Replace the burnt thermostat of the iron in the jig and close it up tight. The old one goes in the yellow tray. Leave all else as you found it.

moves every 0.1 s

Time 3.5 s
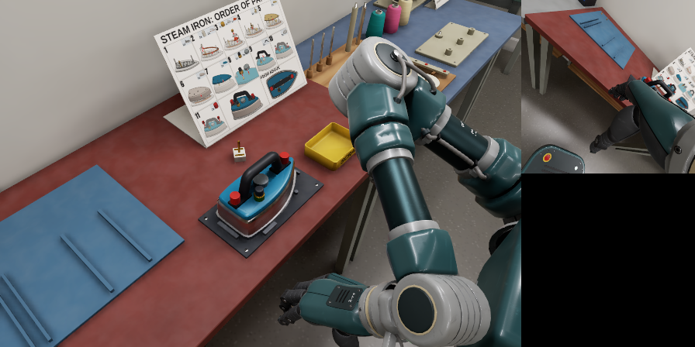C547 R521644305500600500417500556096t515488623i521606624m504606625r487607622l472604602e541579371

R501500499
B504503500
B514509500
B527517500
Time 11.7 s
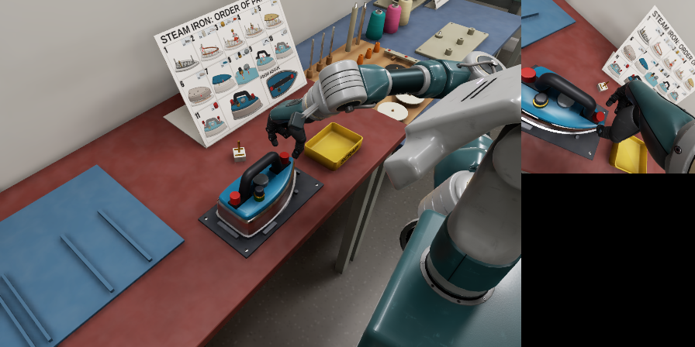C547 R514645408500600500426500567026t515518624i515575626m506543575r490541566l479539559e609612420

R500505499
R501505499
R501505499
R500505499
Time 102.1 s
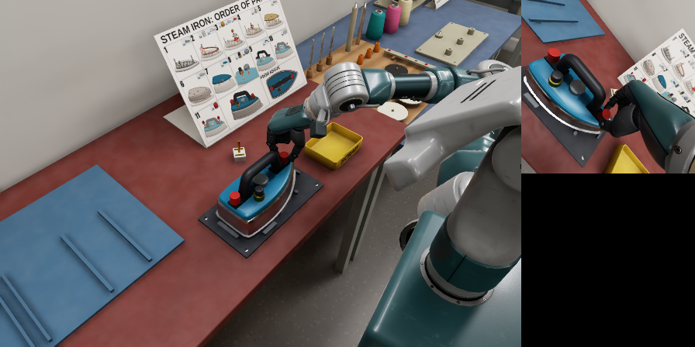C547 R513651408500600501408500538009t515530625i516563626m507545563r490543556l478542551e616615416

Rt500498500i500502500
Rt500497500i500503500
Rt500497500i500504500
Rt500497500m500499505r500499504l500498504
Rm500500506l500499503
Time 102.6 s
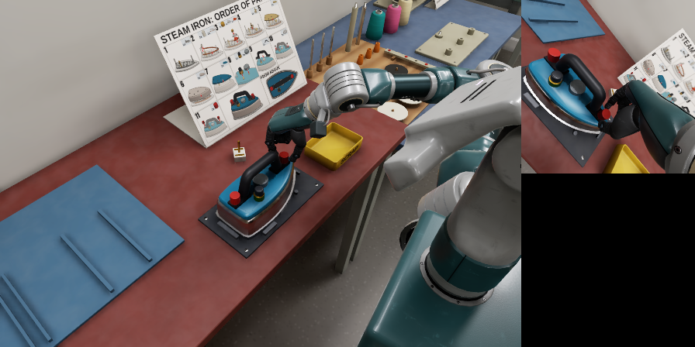C547 R513651408500600501408500538014t515526625i516568626m507544564r490542557l478541552e616615417

Ri499500500m500500506r500498506l501498505
Ri499500500m500500506
Rm500499504r500500502l500500502
Rm500499503r500500502l500500502
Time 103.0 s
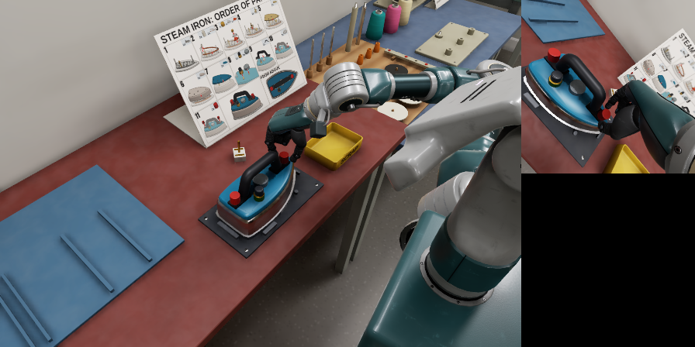C547 R513651408500600501408500538015t515526625i515568626m507543572r490540562l479539556e616615417

Rm500500502r500500502
Rr500500502l501499502
Rr500500502l500500502
Rr500500502
Rl500500501
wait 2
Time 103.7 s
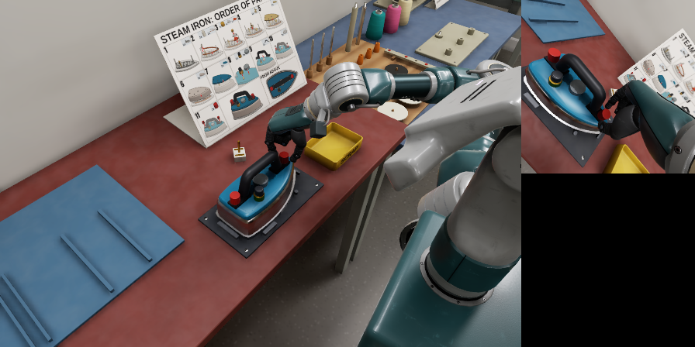C547 R513651408500600501408500538015t515526625i515568626m507543574r490540566l479539560e616615417

R500500499500507500500
R500500498500519500500
R500499498500528500500
R500499498501531500500
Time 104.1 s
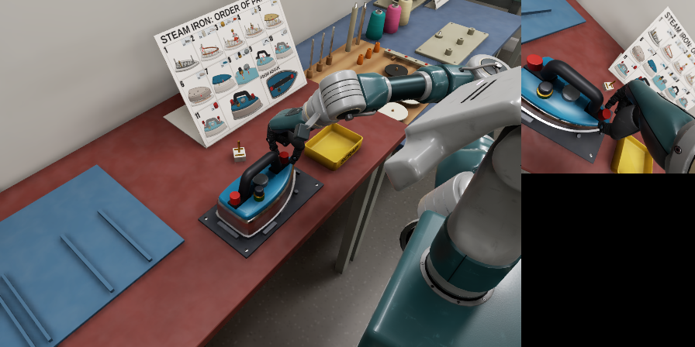C547 R514651408500600501423500564015t515526625i515568626m507543574r490540566l479539560e612613418

R500499499501531501500
R499499499500531501500
R500499499500531500500
R500500498500531500500
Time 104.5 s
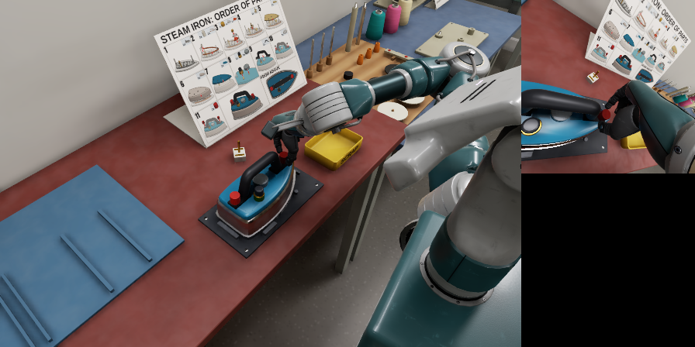C547 R513651408500600501460499592015t515526625i515568626m507543574r490540566l479539560e599608423

R500500498500530500500
R500499498501523500500
R500499499501512499500
hold
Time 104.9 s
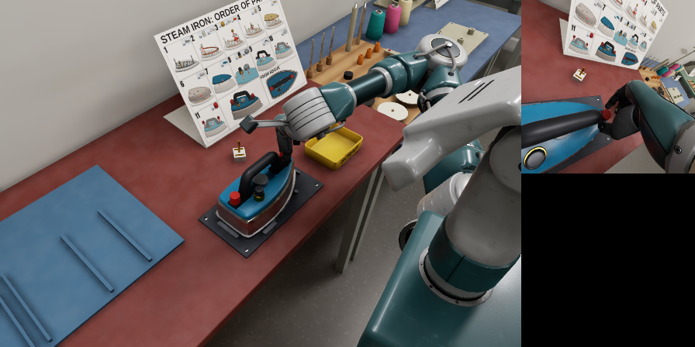C547 R513651408500600502487498599015t515526625i515568626m507543574r490540566l479539560e588605424

hold
hold
R500500498
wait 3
Rt500506500i500494500
hold
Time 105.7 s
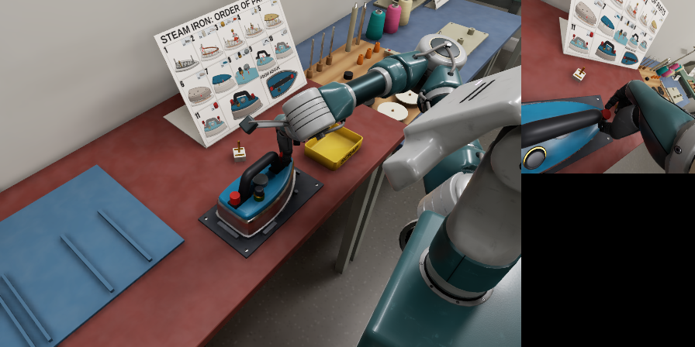C547 R513651408500600502487498599011t515529625i515565626m507543574r490540566l479539560e587605425

Rt500506500i501493500
Rt500500499
Rt500504498i501494498m500500499l500500499
Rt500509498i501490497m500500497r500500497l501500497
Rt501510498
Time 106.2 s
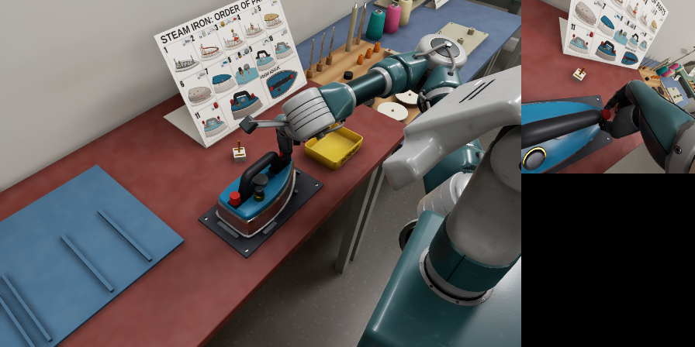C547 R513651408500600502487499599008t515530624i515562626m507544572r490540564l479539558e587605425

Rm500500497r500500497l501501497
Rm500500497r500500497l501500497
Rm500500497l500500498
Rm500500497r500500497l500500498
hold
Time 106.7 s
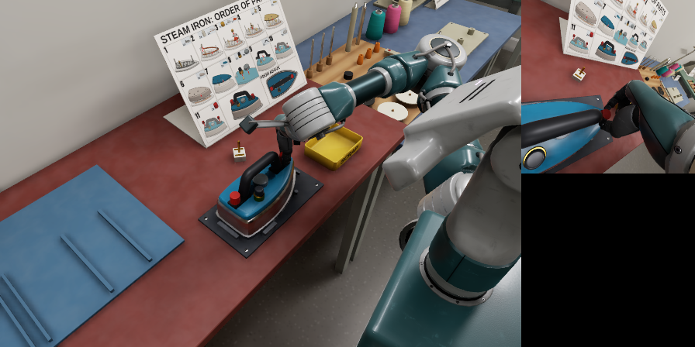C547 R513651408500600502487498599007t515531624i515562626m507544568r490540560l479539554e587605425

Rm500500497r500501497l500501498
hold
Rm500500497r500501498l500501498
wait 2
Rm500501498r500501499l500501499
hold
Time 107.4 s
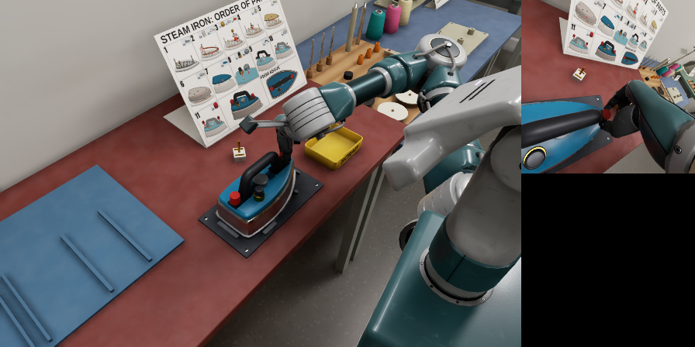C547 R513651408500600502487498599008t515531624i515562626m507545563r490542557l478541551e587605425

hold
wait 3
R500499498500493500500
R500499498500481500500
R501499499500472500500
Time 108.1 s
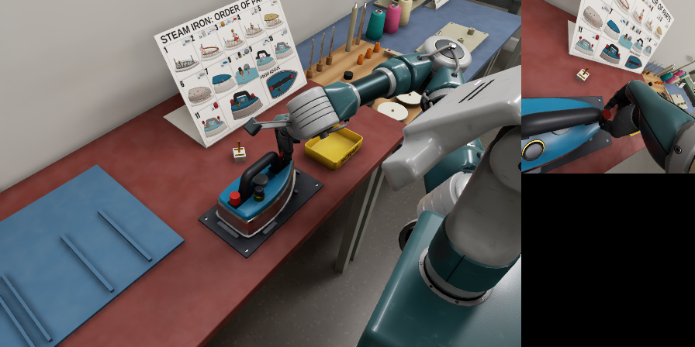C547 R513651408500600501474499597008t515531624i515562626m507545562r490542556l478542551e591606424

R501499499500469500500t500507498i501492497r499501499
R501499498500469500500t499506499i501493498m499500501r499501500l500500501
R500499498500469500500t498507498i501492497m499500502r500500501
R500499498500469500500i501491497m500500501
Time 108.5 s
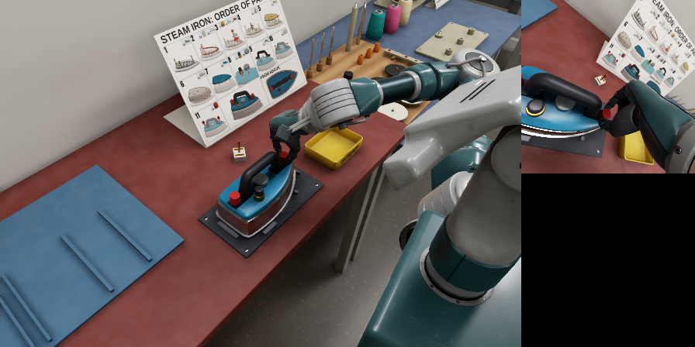C547 R513651408501600501434499575007t516531624i515563626m506545563r490543557l478542551e606612421

R500499499500469500500t499507498i502490497
R500499499500469500500r500501499
R501499499500476500500m500500499l500500499
hold
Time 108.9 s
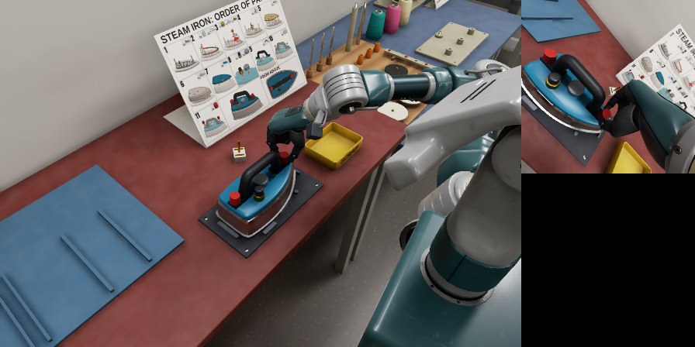C547 R513651408501600502409500541007t516532624i516562625m507545563r490543557l478542551e615615417

hold
R500499498500500500500
hold
R501499499
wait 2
R500498499
hold
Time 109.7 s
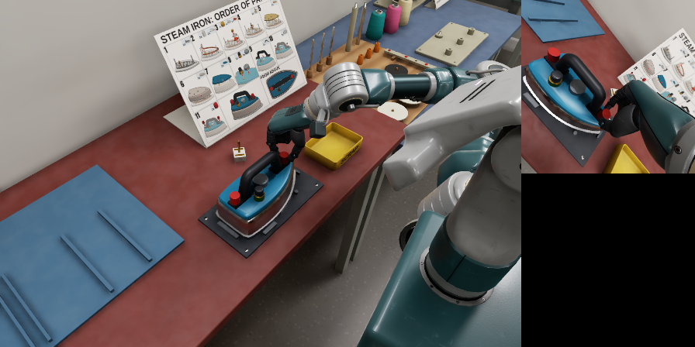C547 R513651408501600501408500539007t516531624i516562625m507545563r490543556l478542551e616615417

hold
R501497498
hold
R500500499
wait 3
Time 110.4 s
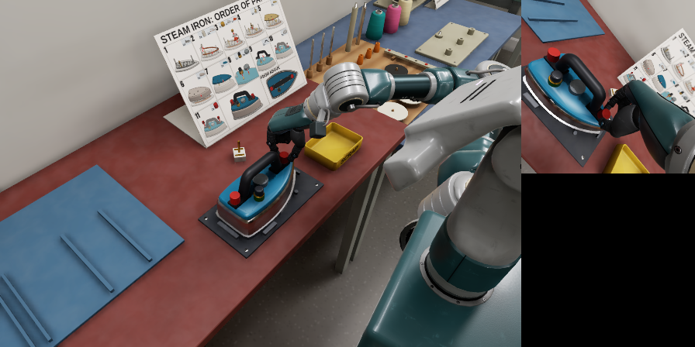C547 R513651408501600502408500539007t516532624i516562625m507545563r490543556l478542551e616615417

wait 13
Rt500505498i501494498
Rt500502500i500498500
Rt500499500i500501500
Rt500499500i500501500
Rt500498500i500502500
Rt500498500i500502500
Rt500496500i500503500
Ri500503500m500499505r500500503l500499501
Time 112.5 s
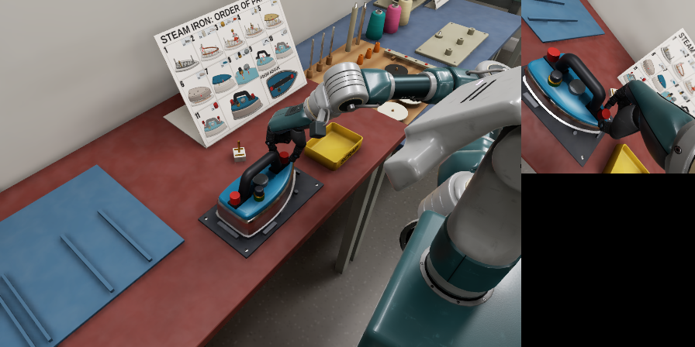C547 R513651408501600502408500539014t516527624i516567626m507545563r490543556l478542551e616615417

Rt499498500m500498507r500498506l501498505
Ri499501500m500498507r500499503l501499504
Rm500500506r500498505l500499503
Rl501498503
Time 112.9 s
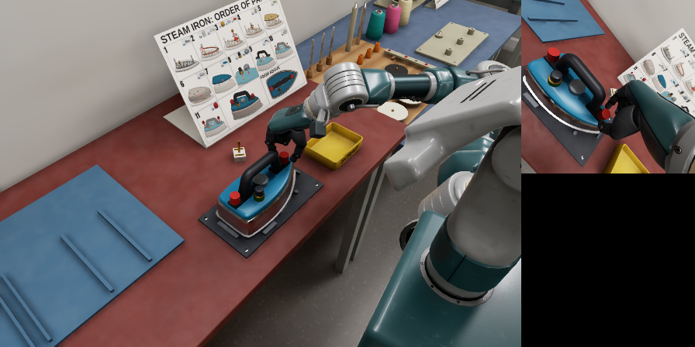C547 R513651408501600502408500539015t515526624i515568626m507543572r490541563l478540555e616615417

Rr500498503
Rm499501502r500500502l501499502
Rr500500502
Rl500501501
hold
Rl500501501
hold
Rl500500501
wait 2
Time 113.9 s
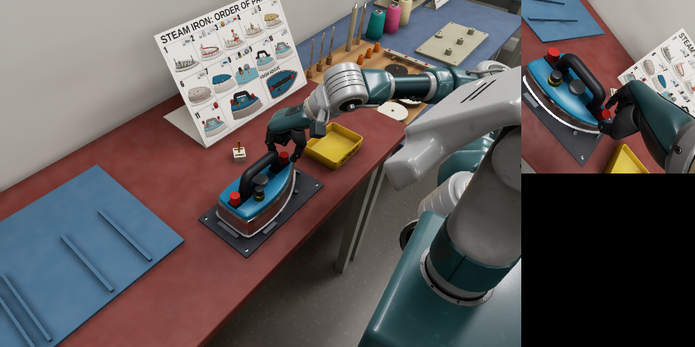C547 R513651408501600502408500539015t515526624i515568626m506544574r490540566l479539559e616615417

R500500498500503500500
R500500498500514500500
R500499499500525500500
R500499499500530500500
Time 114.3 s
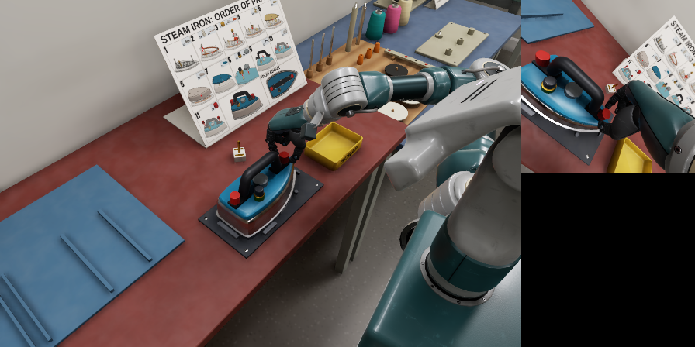C547 R513651408501600501417500556015t515526624i515568626m506544574r490540566l479539559e612614418

R500500498501530500500
R500500498501530500500
R500499498500530500500
R500499499500531500500
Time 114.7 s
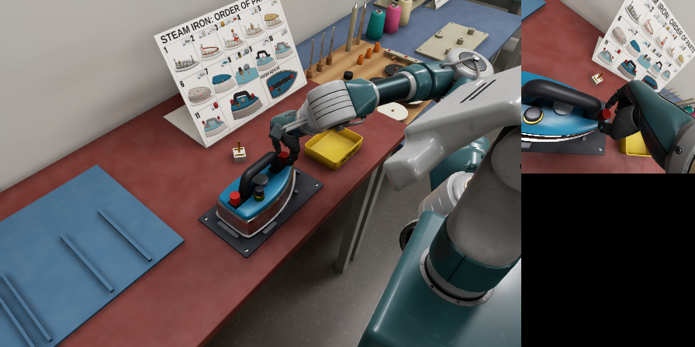C547 R513651408500600501450500587015t515526624i515568626m506544574r490540566l479539559e600611423

R500500499501531500500
R500500499501528500500
R500499498500518500500
R500499498
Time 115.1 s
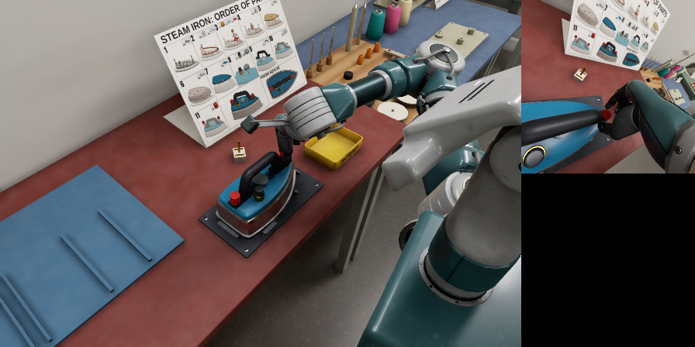C547 R513651408500600501486499599015t515526624i515568626m506544574r490540566l479539559e587609425

hold
hold
hold
hold
R501500499
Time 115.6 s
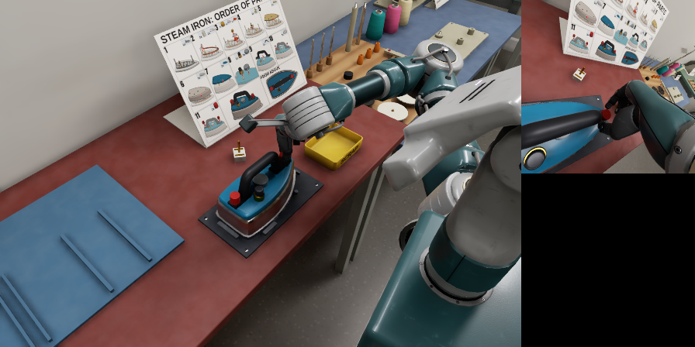C547 R513651408500600501487499599015t515526624i515568626m506544574r490540566l479539559e587608425

hold
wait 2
Rt500505500i500494500
hold
Rt500505500i501493500
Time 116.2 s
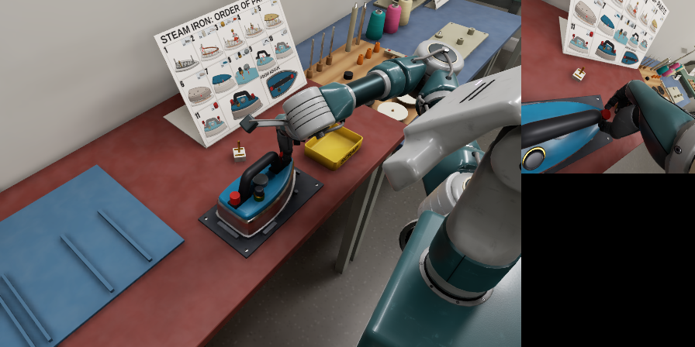C547 R513651408500600501487499599010t515529625i515564626m506544574r490540566l479539559e587609425

Rt500499500i501493500
Rt500501499i500497499
Rt500506498i500493497m500500499r500500499l500500499
Rt500510497i501490496m500500497r500500497l501500497
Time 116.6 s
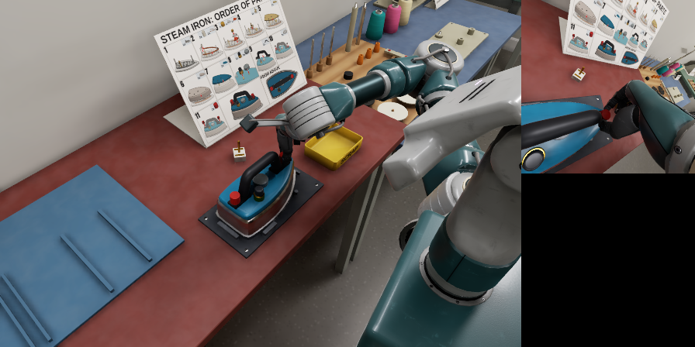C547 R513651408500600501487499599009t515529624i515561626m506544574r490540566l479539559e587609425

R500499498t501509498
Rm500500497r500500497l501500497
Rm500500497r500500497l500500497
Rm500500497r500500497
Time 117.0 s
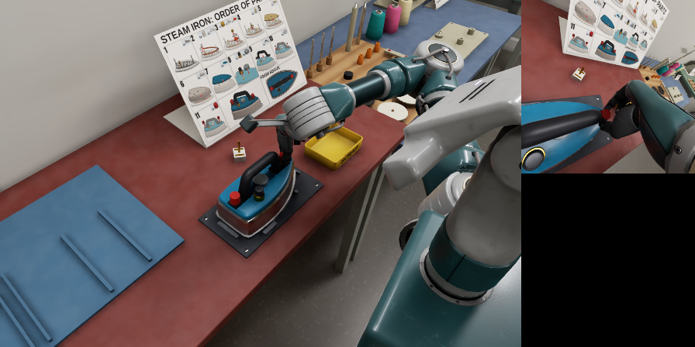C547 R514651408500600501487499599008t515530624i515561625m506544570r490540562l479539555e587609425

Rm500500497r500500497l500500498
hold
Rm500500497r500501497l500501498
hold
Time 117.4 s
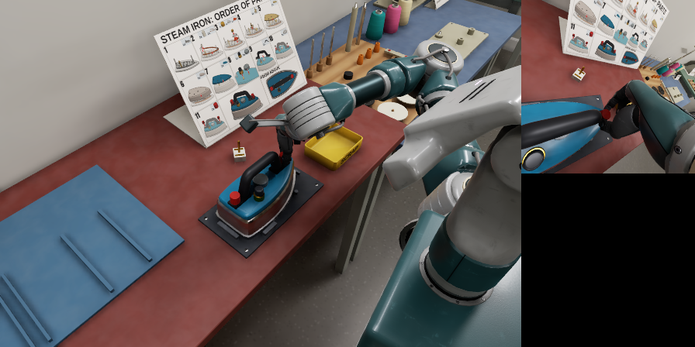C547 R514651408500600501487499599008t515530624i515561625m506545567r490541558l479539552e587609425

Rm500500497
Rm500500497r499501499l500501499
hold
hold
Rr500501499l500501499
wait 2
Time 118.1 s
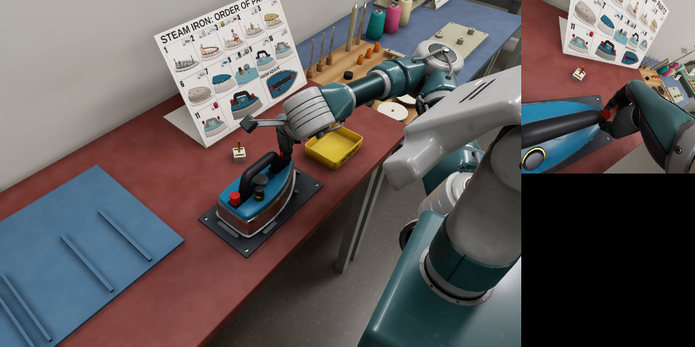C547 R513651408500600501487499599008t515530624i515561625m506545563r490542556l478542551e587609425

hold
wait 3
R500499498500493500500
R500499499500481500500
R501499499500472500500
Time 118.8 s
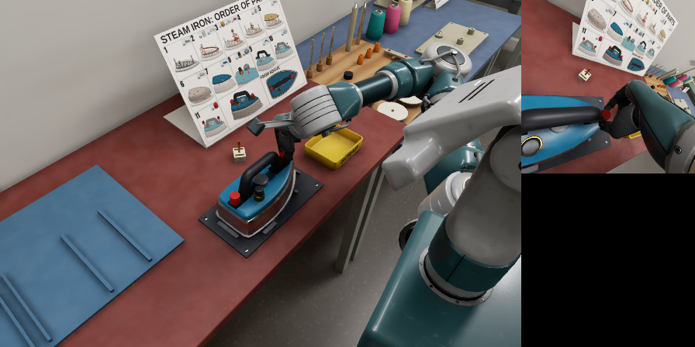C547 R513651408500600501469499595008t515530624i515561625m506545563r490542556l478542551e591609424

R501499498500470500500
R500499498500470500500
R500499498500470500500
R500499498500470500500
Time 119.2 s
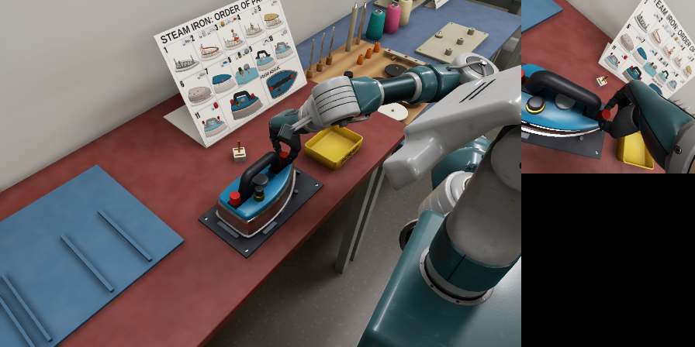C547 R513651408501600501431500572008t516530624i515561625m506545563r490542556l478542551e606613421

R500499498500469500500
R501499498500469500500
R501499499500475500500
R500499499500487500500
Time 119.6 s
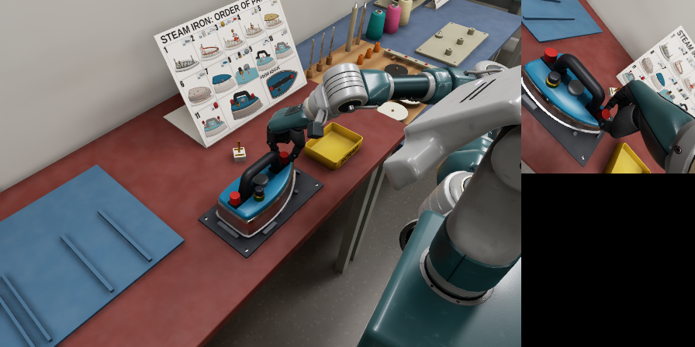C547 R513651408501600502408500539008t516530624i515561625m506545563r490542556l478542550e615616417

hold
Rt498505499i501493498l500500501
Rt499503499i501495499m500500502r500500502l501500502
Rm500500503r500500503l501499503
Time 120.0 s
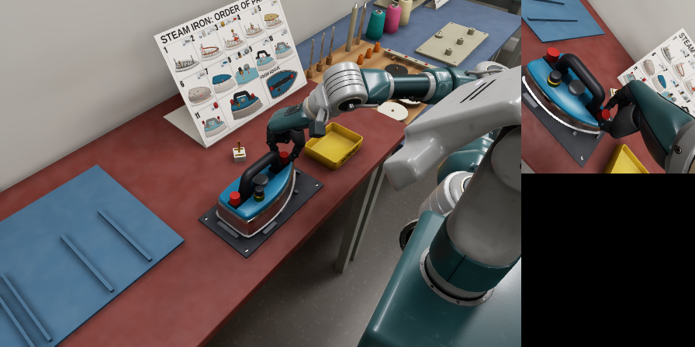C547 R513651408501600501408500539009t516529624i515562626m506545564r490542557l478541552e615616417

Rt499504499m500499503r500499503
Rm500499503l500499502
R501498498
hold
R500498499
R500498499
Rt500505499i501492498m500501500
R500497499t500507498m500501499r500501499l500500499
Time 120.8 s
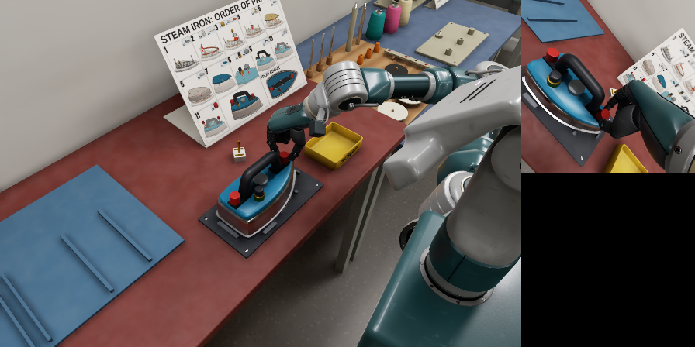C547 R513650408501600501408500539008t515530624i516562626m506544568r490541560l478540554e615616417

Ri501491497m500501498r500501498l500501499
R500500498t500508498i501491497m500500497l500501498
Rm500500497r500501498
Rr500501498l500501498
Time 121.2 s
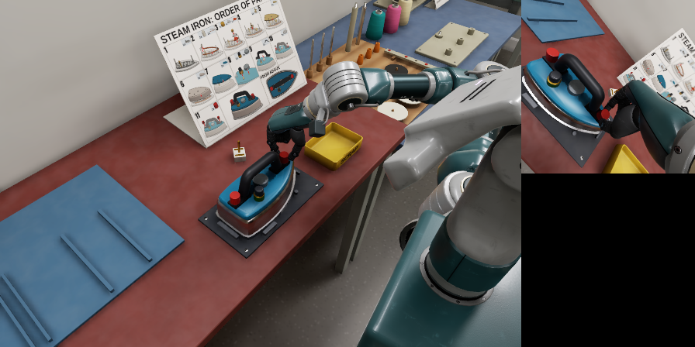C547 R513650408501600501408500539007t515530624i515561625m506544565r490542558l478541552e615616417

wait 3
Rt501507499i501493498m500501499
hold
Rm500500501
Rt501505498i501494498r500500501l501499501
Rt501503499i501496499m500499502r500499502l501499502
Rm500499503r500499502l501499502
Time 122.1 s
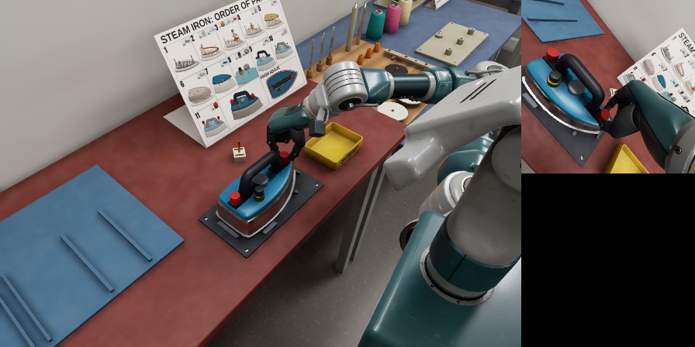C547 R513650408501600501408500539008t515530624i516561626m506544565r490542558l479541552e615616417

Rr500499502l500499502
Rm500500502
hold
R500500499
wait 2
Rt500503499i500496499m500500501r500500501
Rt500501500i500499500m500500501r500500501
Rt500499500i500501500m500500499r500500499
Rt500499500i500501500m500500499r500500499
Rt500498500i500502500
